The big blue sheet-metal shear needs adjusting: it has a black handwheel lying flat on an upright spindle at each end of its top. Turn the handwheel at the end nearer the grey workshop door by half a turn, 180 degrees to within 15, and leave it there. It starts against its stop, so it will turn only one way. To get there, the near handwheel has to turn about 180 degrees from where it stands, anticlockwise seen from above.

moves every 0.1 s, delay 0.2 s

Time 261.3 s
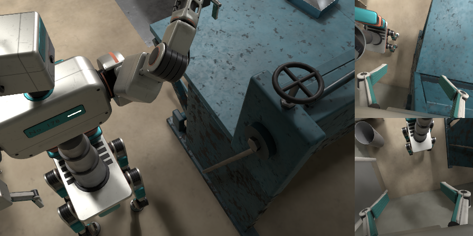C560 R387727305502600498587500549144e308691317 L513730484500600500586500551144e489692408

hold
hold
hold
hold
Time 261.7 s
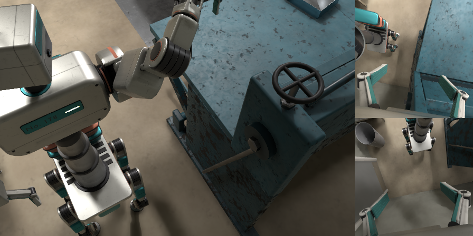C560 R387724305502600498587500549144e308688316 L513727484500600500586500551144e490690408

hold
L507496496499505500495
L516492491498510500484
L528487483497518500500
L538483476496525500477
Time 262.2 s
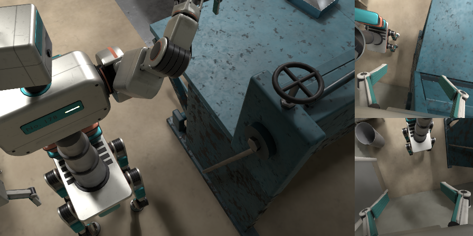C560 R387724305501600498587500549144e308688316 L514726483500600499588500548143e489688409

L547479468496532498500e493490510
L552478462495537496484e498493511
L554478458496540494500e499494511
L553478456496541492484e495491514
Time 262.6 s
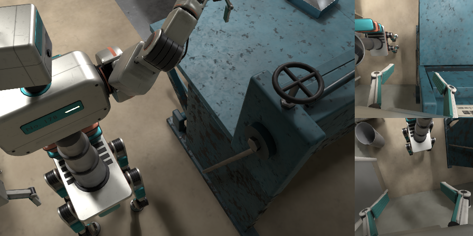C560 R387724305502600498587500550144e308688316 L528720475499600495598501518110e486685412

L550479453497542490500
L548480451497543489485
L546482449499543487500
L546484448500543486492
